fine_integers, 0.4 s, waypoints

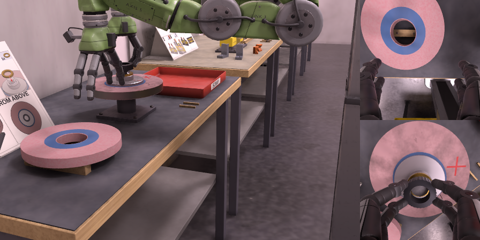R 617 -1 176, -1 0 -100, -71 -70 1, 38, tips 19 -27 146, 18 27 146, -18 30 146, -18 -30 146. L 511 311 181, 0 0 -100, 0 -100 0, 126, tips 18 74 147, 18 -74 147, -18 -74 147, -18 74 147. Base. Camera -55 1180 439, 36 -88 -33, -93 -37 -2
61731,-65,17568,28916,-12145,-58,3766,1924,-2664,14575,1842,2703,14580,-1842,2951,14629,-1842,-2990,14613,51057,31120,18068,31391,3,41,12610,1842,7400,14657,1842,-7408,14653,-1842,-7407,14654,-1842,7408,14653,0,0,0

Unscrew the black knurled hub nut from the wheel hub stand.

61731,-65,17968,31386,-1232,-39,2085,1823,-1205,14123,1842,469,13862,-1842,467,13775,-1842,-520,13799,51073,31134,17990,31423,2,-14,12610,1842,7401,14657,1842,-7407,14654,-1842,-7408,14654,-1842,7409,14653,10,7,0
